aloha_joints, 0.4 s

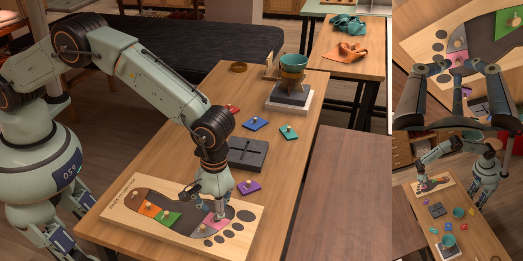R joints 11 48 66 2 60 -132, 606 -123 917, -2 0 -100, -50 87 2, 28, tips 0 -22 146, 19 11 147, -19 11 146. Torso joints 287. Base. Camera 779 -671 1570, -29 76 -58, 95 30 -7
[0.196, 0.846, 1.147, 0.028, 1.050, -2.302, 0.20, 0.000, -0.022, 0.146, 0.019, 0.011, 0.147, -0.019, 0.011, 0.146, 0.287, 0.000, 0.000, 0.000]

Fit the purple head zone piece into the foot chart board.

[0.185, 0.825, 1.129, 0.029, 1.088, -2.153, 0.20, 0.000, -0.022, 0.146, 0.020, 0.012, 0.147, -0.019, 0.011, 0.146, 0.287, 0.000, 0.000, 0.000]
